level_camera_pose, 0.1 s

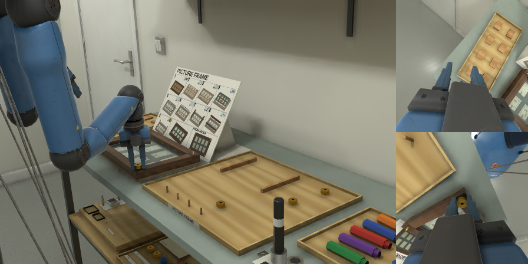R -223 565 1405, 1 100 0, -98 1 -20, 24. L -541 436 1905, 25 82 51, 90 0 -44, 46. Base. Camera 1470, -2 31 95, 100 5 0
R444641601501600500402501480024 L365609726525582551590500456046 B500500500

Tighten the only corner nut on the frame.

R444641601501600500402501480018
